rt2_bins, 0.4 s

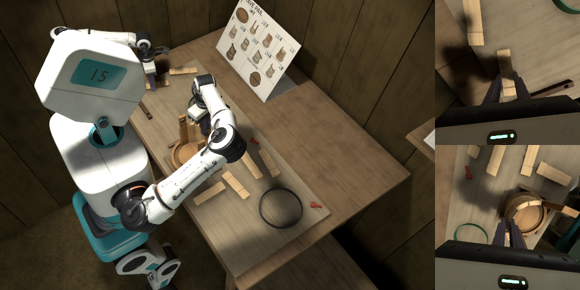R 421 32 131, -1 1 -100, -97 -23 1, 11. L 386 448 27, -1 0 -100, -27 -96 0, 32. Base. Camera 2 -705 1299, 30 47 -83, 84 -54 0

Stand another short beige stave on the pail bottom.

0 128 128 127 128 128 128 206 128 128 136 128 128 128 255 128 128 128
